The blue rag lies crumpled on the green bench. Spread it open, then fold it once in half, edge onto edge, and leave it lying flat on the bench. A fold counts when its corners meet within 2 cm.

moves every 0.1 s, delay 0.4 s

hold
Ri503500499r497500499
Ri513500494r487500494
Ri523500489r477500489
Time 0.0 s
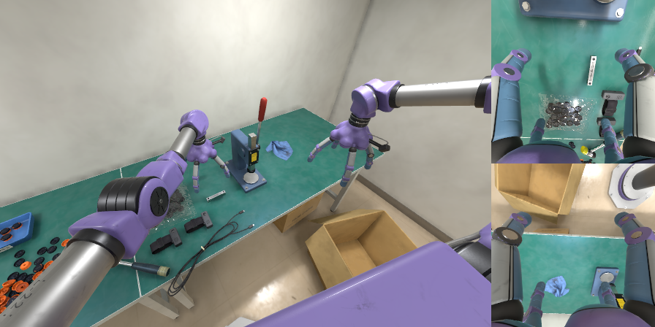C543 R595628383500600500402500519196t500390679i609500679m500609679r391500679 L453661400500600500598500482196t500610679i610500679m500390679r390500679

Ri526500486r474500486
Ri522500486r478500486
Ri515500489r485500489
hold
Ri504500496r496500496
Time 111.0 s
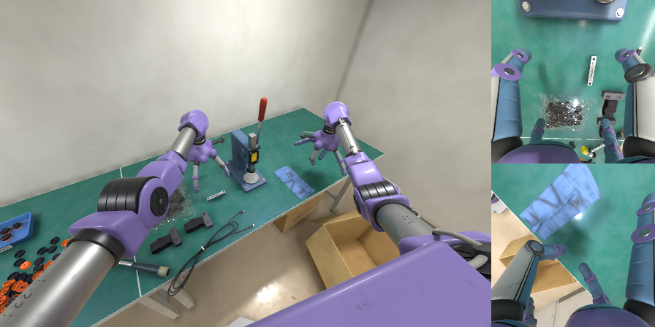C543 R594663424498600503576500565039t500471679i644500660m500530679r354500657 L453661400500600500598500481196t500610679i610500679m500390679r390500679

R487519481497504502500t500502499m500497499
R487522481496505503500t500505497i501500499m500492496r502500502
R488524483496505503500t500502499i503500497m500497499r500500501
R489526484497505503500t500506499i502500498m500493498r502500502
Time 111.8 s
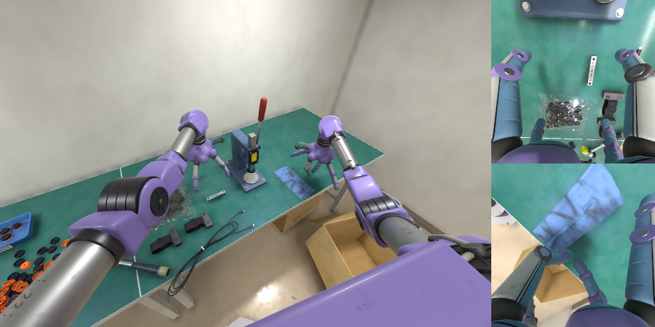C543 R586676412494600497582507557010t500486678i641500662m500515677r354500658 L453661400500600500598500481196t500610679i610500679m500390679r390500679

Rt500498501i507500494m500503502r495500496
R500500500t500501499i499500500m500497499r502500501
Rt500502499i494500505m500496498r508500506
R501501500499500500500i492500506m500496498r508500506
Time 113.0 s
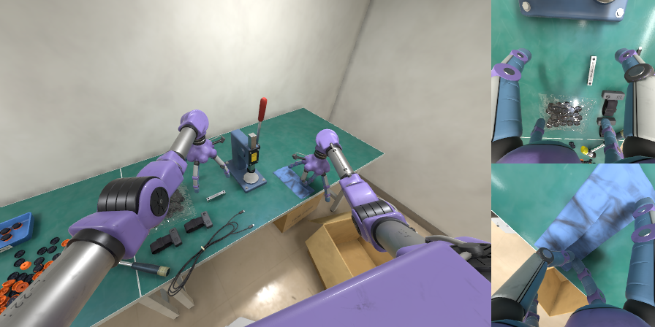C543 R583690407486599491584517552002t500489677i639500664m500510677r362500664 L453661400500600500598500481196t500610679i610500679m500390679r390500679

R500501500m500501500
R499502500t500504498i498500502m500495497r503500502
Ri496500504r507500506
Rt500502499i495500505m500497500r508500506
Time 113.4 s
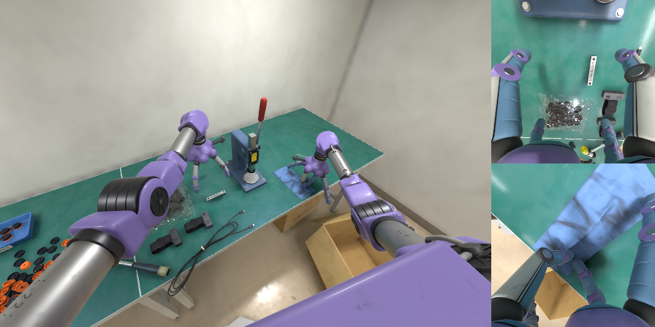C543 R583692407484598490584519551005t500487679i644500659m500512679r355500659 L453661400500600500598500481196t500610679i610500679m500390679r390500679

Rt500497501i502500498m500504502r497500497
hold
Rt500493501m500510502
R499503499t500482500m500524501
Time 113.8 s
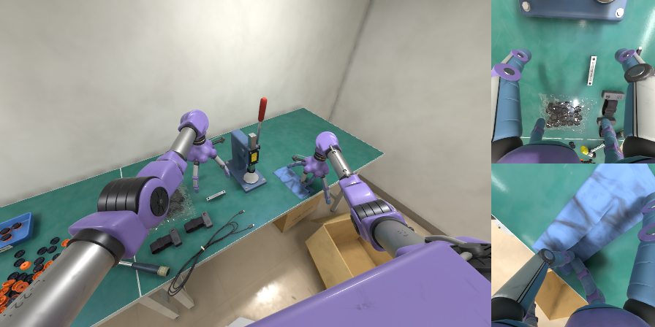C543 R583693407484598490584518551000t500490678i643500660m500508676r358500661 L453661400500600500598500481196t500610679i610500679m500390679r390500679

R498504499500500499500t500477500m500539500
R497503498501500498500t500476500m500548499
R497502498502500497500t500480500m501546499
R497503497502500496500m501537500
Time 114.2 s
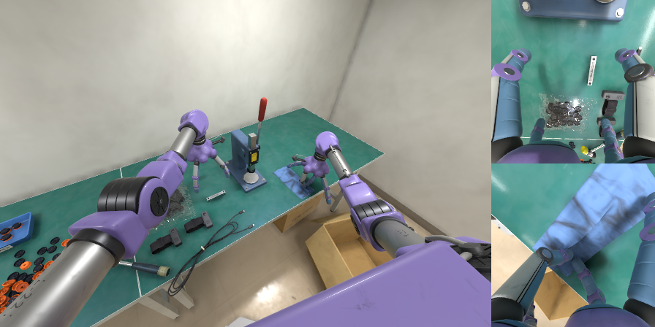C543 R582693407484598490584518551008t500485679i645500658m500512677r355500658 L453661400500600500598500481196t500610679i610500679m500390679r390500679

R497504497502500496500m500526502
R497503497501500497500m500516504
R497503497501500498500m500508505
R497504497m500501506
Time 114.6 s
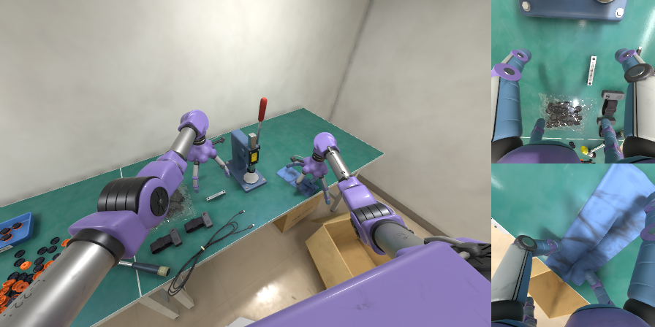C543 R581693407488599493584514552077t500456679i646500657m500553673r355500657 L453661400500600500598500481196t500610679i610500679m500390679r390500679

R497504497500500499500m500496506
R496504497500500499500m499492505
R495505496500500500500m499489504
R496505496499500500500m499486502
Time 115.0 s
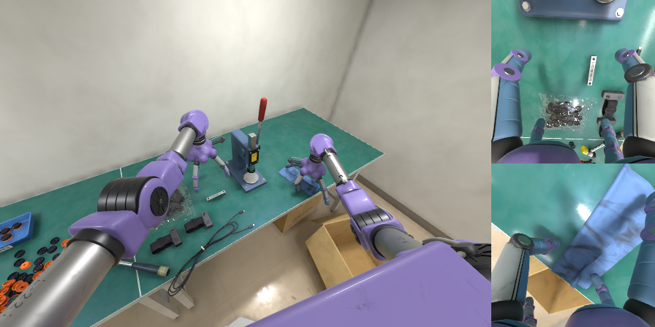C543 R580693406494600496585507552095t500452679i646500657m501567675r355500657 L453661400500600500598500481196t500610679i610500679m500390679r390500679

R496505496m499486501
R496504497499500501500m499487500
R496504497m500489499
R496504497m500492499
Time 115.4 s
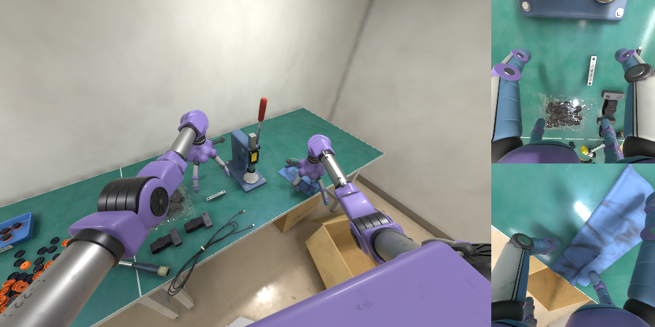C543 R579692406497600498585504552091t500452679i646500657m500563680r355500657 L453661400500600500598500481196t500610679i610500679m500390679r390500679

R496503497
R496503497499500501500
R497503497m501501499
R497503497
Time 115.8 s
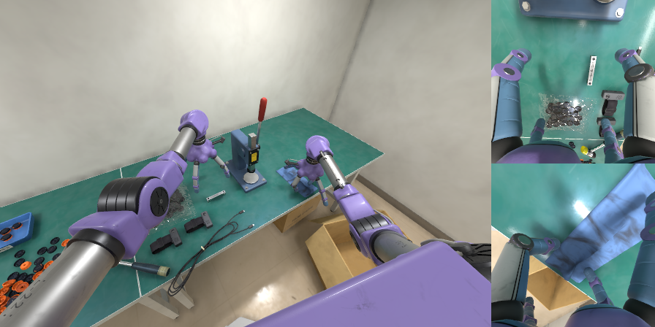C543 R578692404498600499585502552074t500452679i646500657m499546680r355500657 L453661400500600500598500482196t500610679i610500679m500390679r390500679

R497504497m501503500
R496503498m500504500
R496503498500500500500m500504501
R496503498
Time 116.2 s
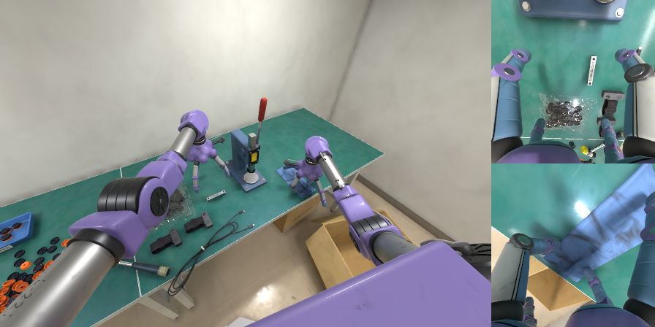C543 R577693404498600498585503552071t500452679i646500657m500543679r355500657 L453661400500600500598500481196t500610679i610500679m500390679r390500679

R496503497m500503501
R497503497m500502501
R497503497
R497504498m500501501
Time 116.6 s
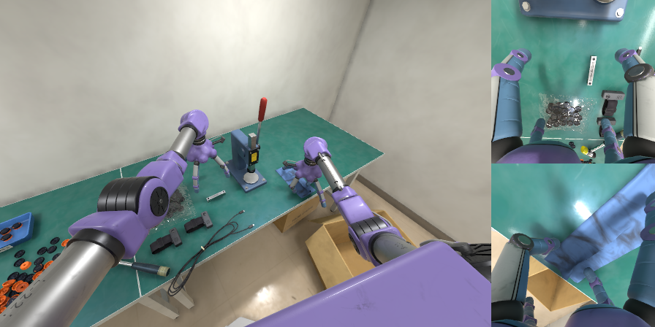C543 R576693403498600499586502552075t500452679i646500657m500546678r355500657 L453661400500600500598500481196t500610679i610500679m500390679r390500679

hold
Rm500501502
hold
hold
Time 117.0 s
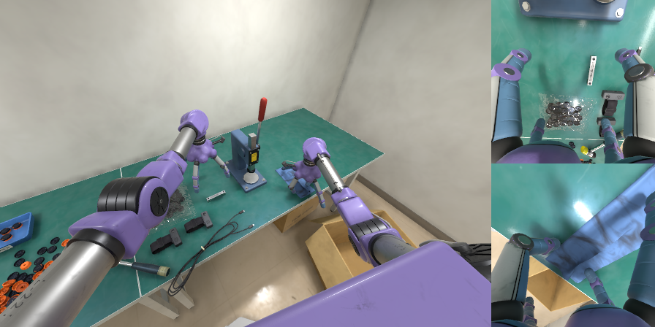C543 R574693402498600499585502552076t500452679i646500657m500548678r355500657 L453661400500600500598500481196t500610679i610500679m500390679r390500679

R500491499499499501500t500487500m501515501
R500482499499497501500t500483500m501522501
R501478502499492501500m500518499
R501480504499487501500m500506499
R502485508500483500500m500499499
R503492510500481500500
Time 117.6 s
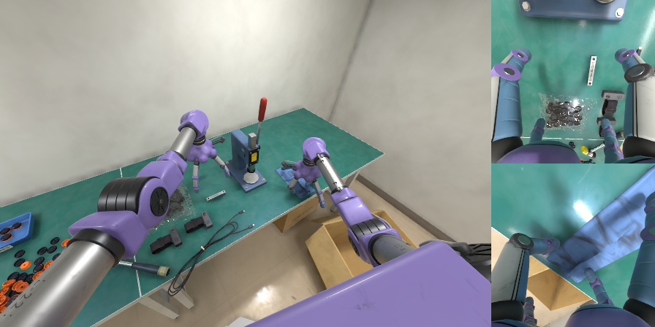C543 R574693402499600499585502552077t500452679i646500657m500549679r355500657 L453661400500600500598500481196t500610679i610500679m500390679r390500679

R503496511500481500500
R503497512501481500500
R503498511501481500500
R503498511501481499500
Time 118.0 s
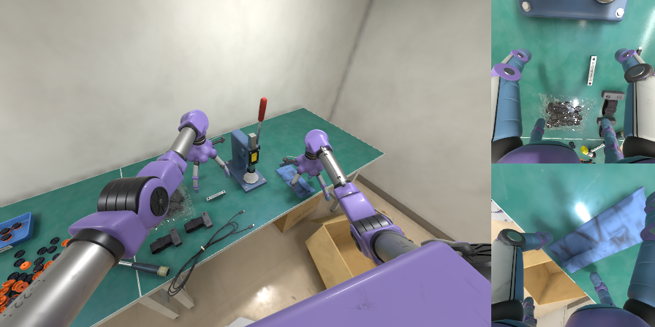C543 R575683404498600499575502566111t500436679i646500657m500567679r355500657 L453661400500600500598500481196t500610679i610500679m500390679r390500679

R502499511501482500500
R501500511501482500500
R502501510500481500500
R502500510500481500500
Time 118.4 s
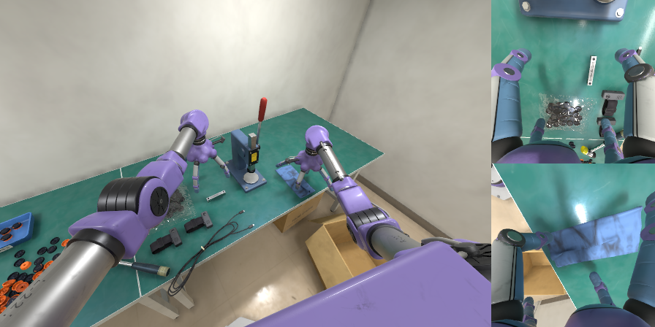C543 R576682408498600499552502585111t500436679i646500657m500566679r355500657 L453661400500600500598500481196t500610679i610500679m500390679r390500679

R502501510501482500500
R502501510501482500500
R502501510501481500500
R501501510501481500500
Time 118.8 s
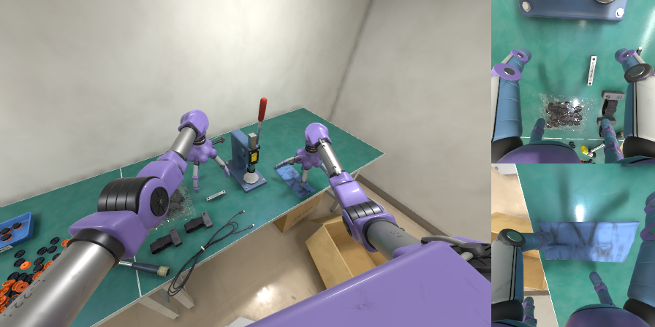C543 R577682413499600499530502595111t500436679i646500657m500566679r355500657 L453661400500600500598500481196t500610679i610500679m500390679r390500679

R501503509501481500500
R500503509501481500500
R501506508500483499500
R500508508500484500500
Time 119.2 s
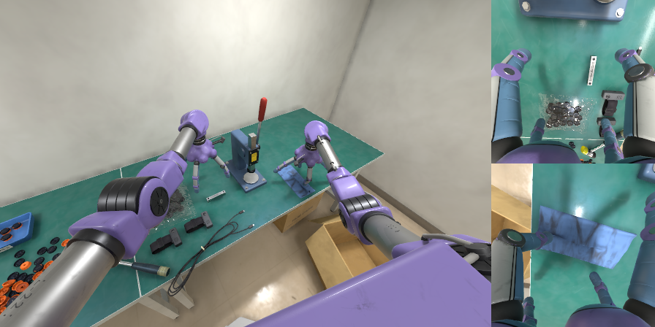C543 R578682417498600499498501600110t500436679i646500657m500566679r355500657 L453661400500600500598500481196t500610679i610500679m500390679r390500679

R500509506501487500500
R501508504501490500500
R500505502
hold
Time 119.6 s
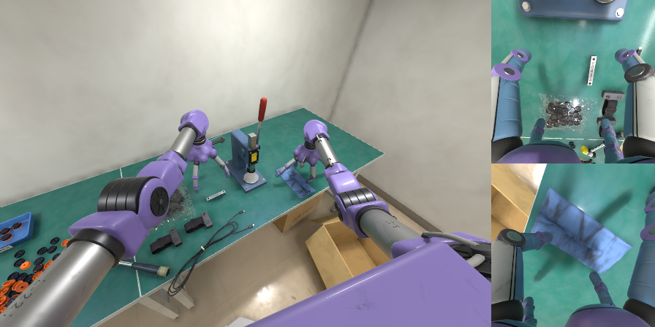C543 R578683421499600499473501596110t500436679i646500657m500566679r355500657 L453661400500600500598500481196t500610679i610500679m500390679r390500679

hold
hold
R500501500
R500506500501500499500
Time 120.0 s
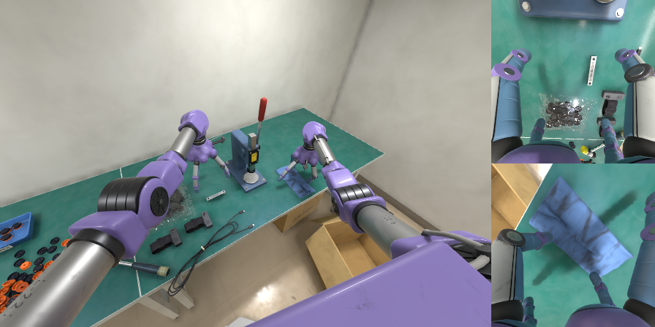C543 R578687423499600499456501590110t500436679i646500657m500566679r355500657 L453661400500600500598500481196t500610679i610500679m500390679r390500679

R500512500502500499500
R499514500
R500512500
R500509500
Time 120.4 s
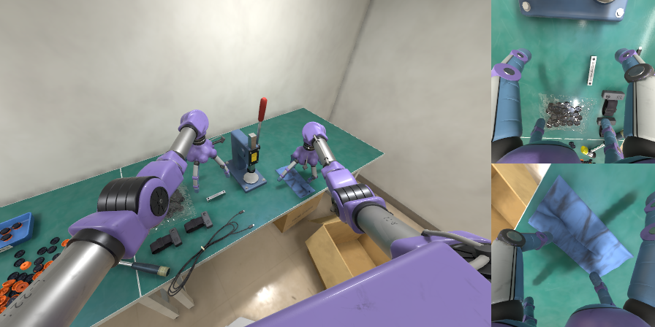C543 R578688423499600499456500590110t500436679i646500657m500566679r355500657 L453661400500600500598500481196t500610679i610500679m500390679r390500679

R500507500
R500507500
R500506499500499500500
R499505499500496500500m499500501
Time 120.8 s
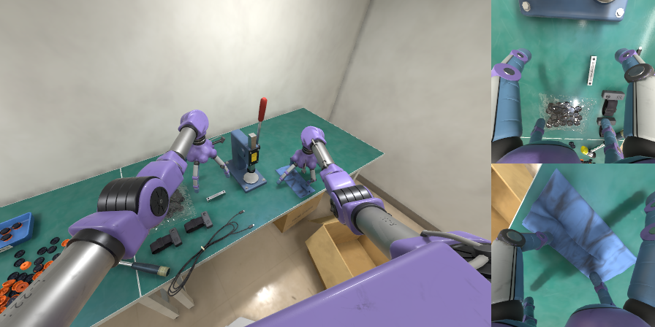C543 R578693423499600500456499590110t500436679i646500657m500566679r355500657 L453661400500600500598500481196t500610679i610500679m500390679r390500679

R498505500501493500500t500501501
R497505501500489500500
R496505500500486500500
R496505500500484500500
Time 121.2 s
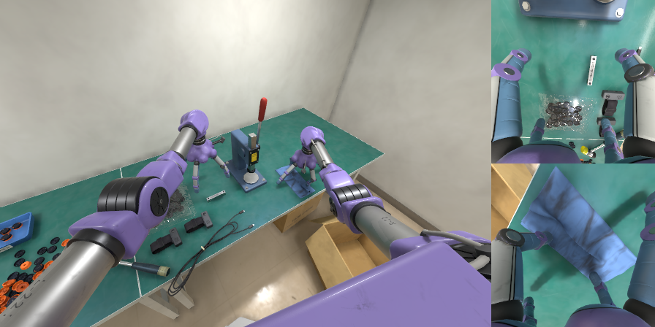C543 R578693424500600500455500589110t500435678i646500657m500564678r355500657 L453661400500600500598500481196t500610679i610500679m500390679r390500679

R496505500500483500500m502502500
R496505500500482500500t500501500
R496505499500482501500
R496505498500483501500m502502501
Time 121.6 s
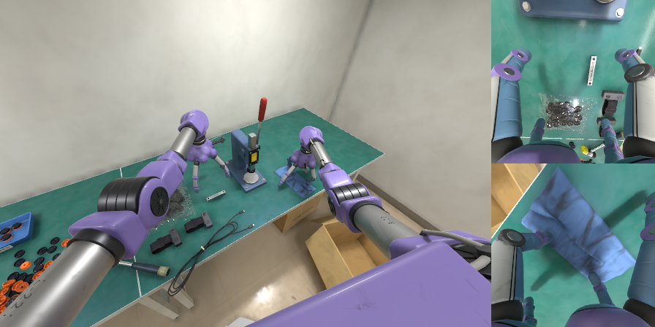C543 R577693424500600501441500581109t500435679i646500657m499564679r355500657 L453661400500600500598500481196t500610679i610500679m500390679r390500679

R496505498500483500500
R495505498500483500500
R496505497500483501500
R496505496499482500500
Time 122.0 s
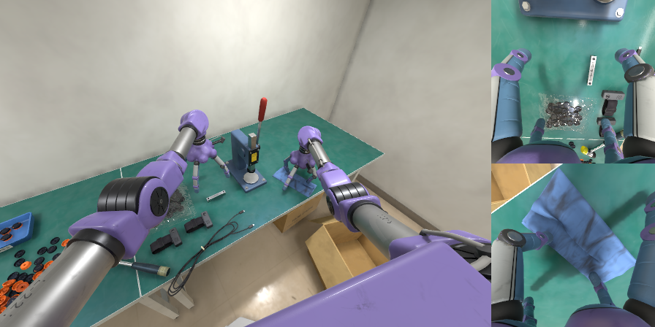C543 R575693425500600501422500563109t500436679i646500657m500565678r355500657 L453661400500600500598500481196t500610679i610500679m500390679r390500679

R496505495499482500500
R496506495500483500500
R497505494500483500500
R497505494499483500500m502501501
